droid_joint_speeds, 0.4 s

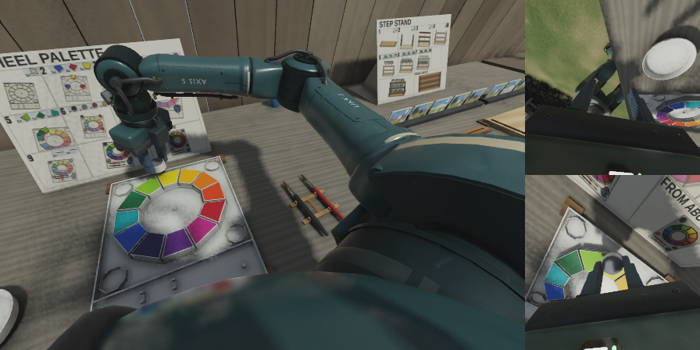R joints 92 25 -85 88 -93 88 30, 522 -70 65, 14 9 -99, 54 -84 0, 35. L joints 143 78 -124 116 -51 109 91, 286 326 156, -32 -20 -93, 73 -68 -10, 58. Torso joints 268. Base. Head -39 46. Camera 92 -51 377, 54 -44 -72, -63 -78 0

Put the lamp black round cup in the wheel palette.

[-0.04, 0.60, 0.05, 0.43, 0.04, 0.02, -0.17, 0.71, 0.00, 0.00, 0.00, 0.00, 0.00, 0.00, 0.00, 0.47, 0.000, 0.000, 0.000, 0.000, 0.00, 0.00]
